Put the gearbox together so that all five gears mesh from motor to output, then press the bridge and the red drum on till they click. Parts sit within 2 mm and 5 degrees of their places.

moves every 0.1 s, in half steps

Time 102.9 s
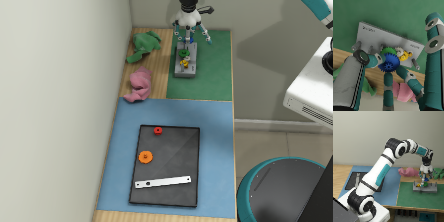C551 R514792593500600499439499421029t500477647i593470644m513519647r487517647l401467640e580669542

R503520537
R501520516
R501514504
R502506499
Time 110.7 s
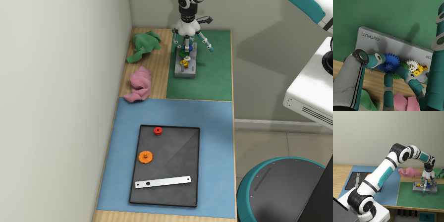C551 R514807596500600500438500421032t500477647i609465633m514520647r486519647l393465635e577681547

Rt500498500
Ri504499496
Ri502500498
hold
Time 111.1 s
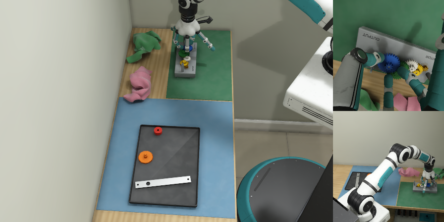C551 R514807596500600500438500421035t500474647i613463629m515520646r485521647l387463629e577681547

hold
hold
R503496501
hold
hold
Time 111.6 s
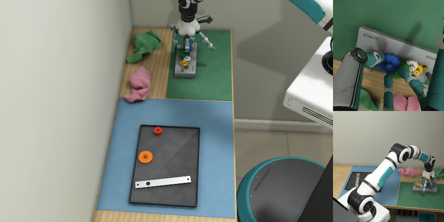C551 R514807596500600500438500421035t500474647i613464629m515520646r485521647l387463629e577680547

hold
R504492499
R504482499
R503468501
R501454497
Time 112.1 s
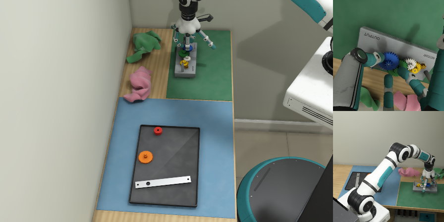C551 R514804596500600500438500421035t500474647i613464629m515520646r485521647l387463629e578678546

R498444482
R494442466
R488462446500498500500
R483486430500494500500t500498500m501502500r499501500
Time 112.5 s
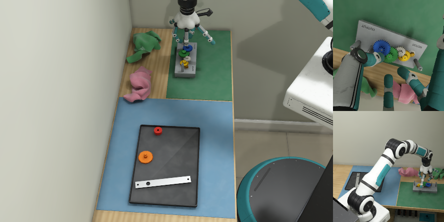C551 R512793589499600501438500421035t500474647i613464629m515520646r485521647l387463629e579670541

R478500423500492500500t500495500m503505500r497504500
R478500426500492500500t500495500
R480500427499492498500
R482498426499492498500r499502500
